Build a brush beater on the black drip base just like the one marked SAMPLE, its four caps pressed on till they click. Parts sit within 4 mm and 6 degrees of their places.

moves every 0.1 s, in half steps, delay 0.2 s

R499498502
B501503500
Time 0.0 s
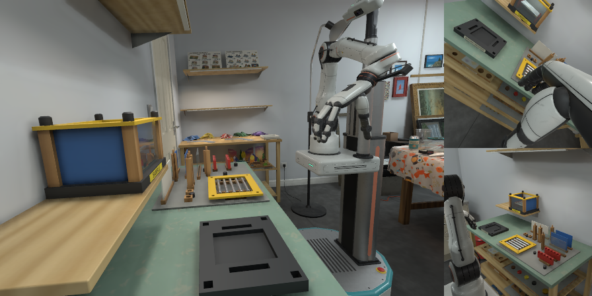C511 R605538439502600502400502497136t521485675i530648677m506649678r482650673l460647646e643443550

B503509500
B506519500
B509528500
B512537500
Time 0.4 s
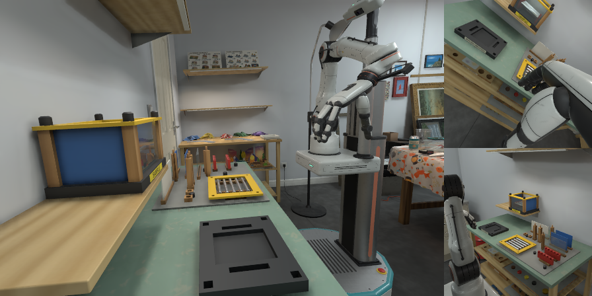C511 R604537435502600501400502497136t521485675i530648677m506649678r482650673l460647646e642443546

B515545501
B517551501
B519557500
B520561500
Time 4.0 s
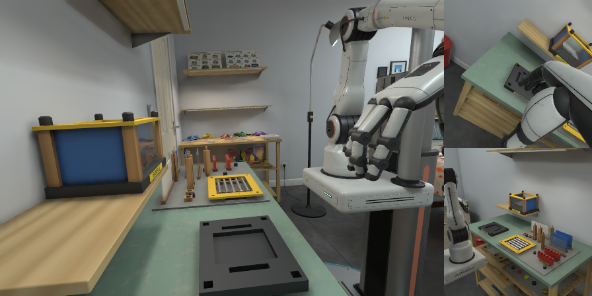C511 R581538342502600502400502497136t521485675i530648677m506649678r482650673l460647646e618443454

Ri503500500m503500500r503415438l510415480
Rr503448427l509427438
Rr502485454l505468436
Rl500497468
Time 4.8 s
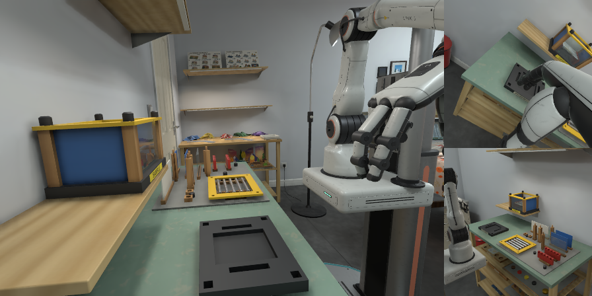C511 R581538342502600502400502497136t521484675i533648677m509649678r486556598l470555587e618443454

R471498546t500513501i500489500m500488500r500500499
R462496559i500489500m500488500
R457494571i500488500m500488500
R452494578i500489500m500488500
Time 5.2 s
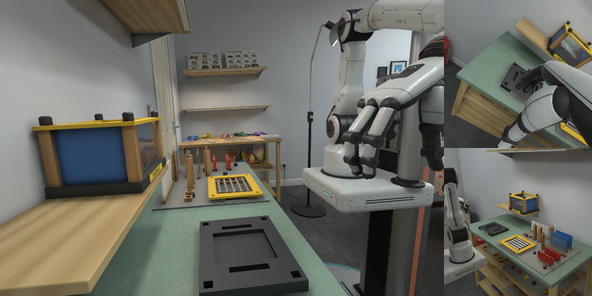C511 R577538350503600502400503497114t522498677i533631678m509635678r486557594l470556585e618442462

R452496580t500502498i500488500m500488500
R454496580t500508499i500488500m500488500
R456496580t500511500i500488500m500488500
R456496581t500512500i500488500m500488500
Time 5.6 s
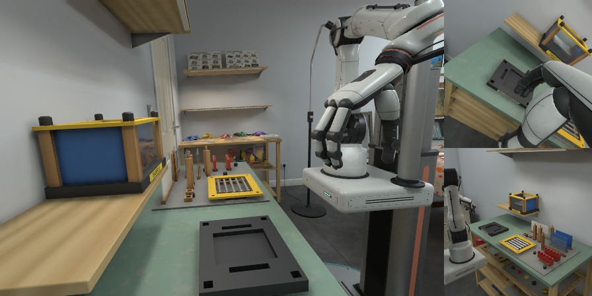C511 R568537364503600501400503496096t522501677i533617678m509621678r486557594l470556585e621443474

R456498583t500513500i500495500m500488500
R456498583t500512500i500495500m500495500
R456498583t500512500m500496500
R458498583t500511500
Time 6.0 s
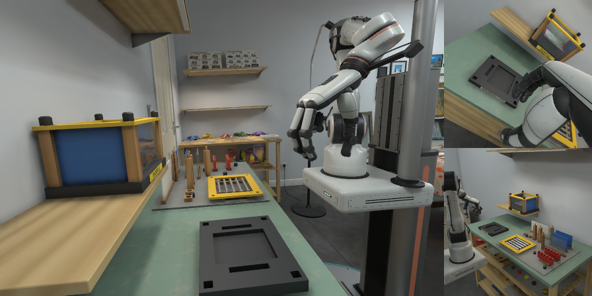C511 R557536383503600501400503496063t522518677i533603678m509603678r486557594l470556585e630446490

R460498585t500501500i500498500
R462498585t500508499i500495499m500494499r500500497l501500497
R462498587t500504500i501500500m500499500r500500499l501500500
R462498587502502502500t500506499i500499499m500498499l501500500
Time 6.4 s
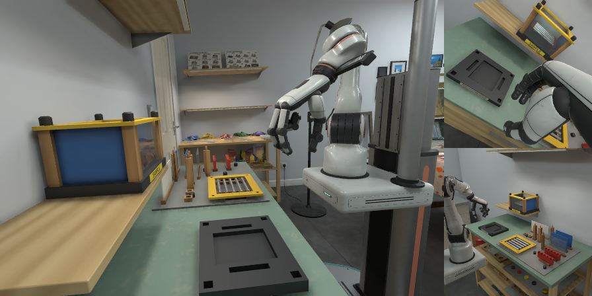C511 R548536401503600501400503496050t522528677i533599678m509600678r486557594l470556585e643451495

R462498587t499500500i500503500m500503500r500500501l500500501
R466498585
R476500560i500502501
R490500525
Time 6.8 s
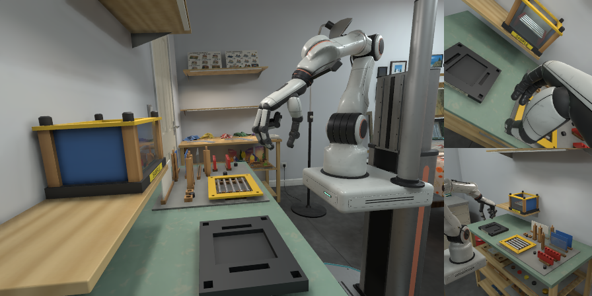C511 R541536418504600501400504497043t522534676i533598677m509598677r486557593l470556584e655454492

hold
hold
R487500511
R472500522
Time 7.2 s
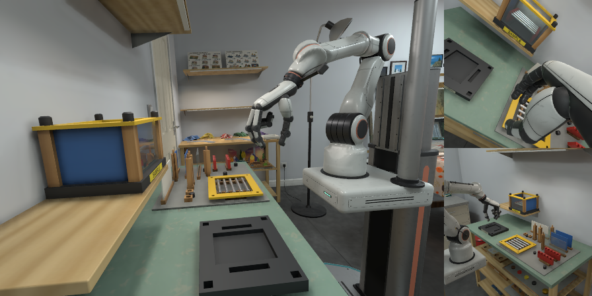C511 R538536425503600501400503497046t521533676i533600678m509600677r486557594l470556584e660456488

R454500533
R441500543
R432500551
R430500559
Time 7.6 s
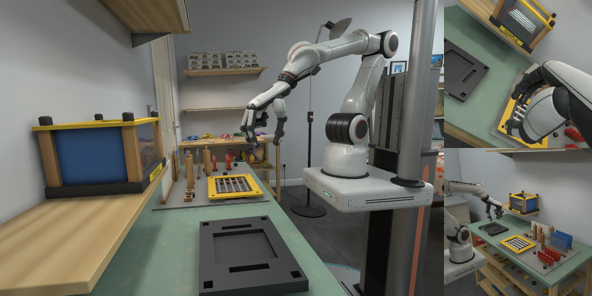C511 R532536429503600502400503497046t521533676i533600678m509600677r486557594l470556584e658453482

R433500569500502504500
R442500577
R456500583
R471500590
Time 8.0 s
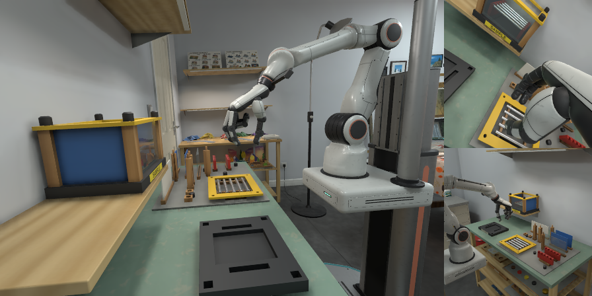C511 R516537444503600501400503497046t521533676i533600678m509600677r486557594l470556584e648447468

R483502594
R487502595
R489506595
R491508595
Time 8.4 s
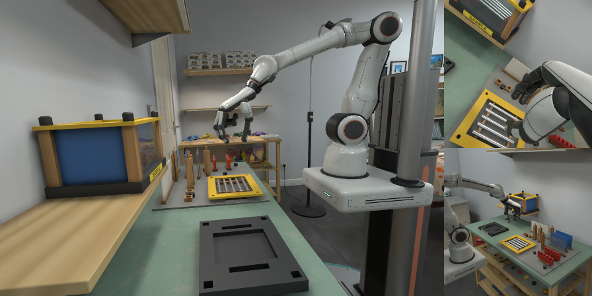C511 R510537463503600501400503497046t521533676i533600678m509600677r486557594l470556584e642445461

R493510595
R493510595
R493510597
R495514593
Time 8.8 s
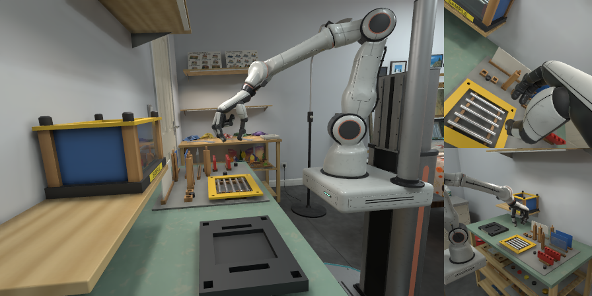C511 R508539483502600501400502497046t521533676i533600678m509600677r486557594l470556584e632443459

R495514593
R493516595
R495518591
R497522588
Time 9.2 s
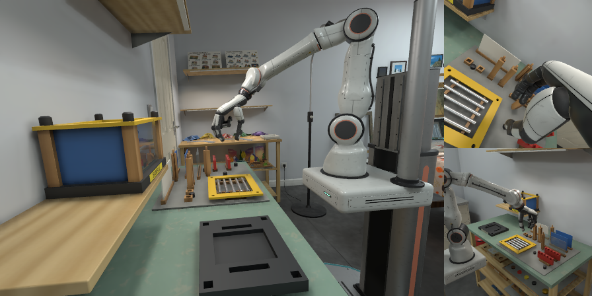C511 R506541504502600501400502497046t521533676i533600678m509600677r486557594l470556584e620442464

R499530588
R499538588
R500544586
R502544580
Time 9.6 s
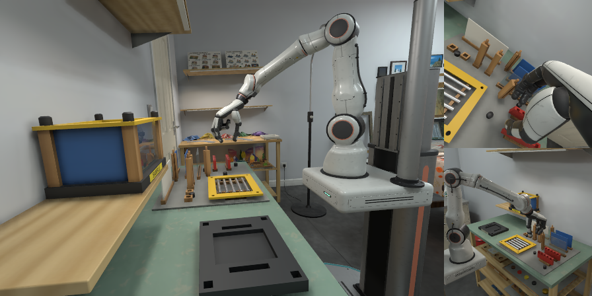C511 R505547524502600501400502497046t521533676i533600678m509600677r486557594l470556584e609443474

R503542566
R502536554
R501526538
R502518526
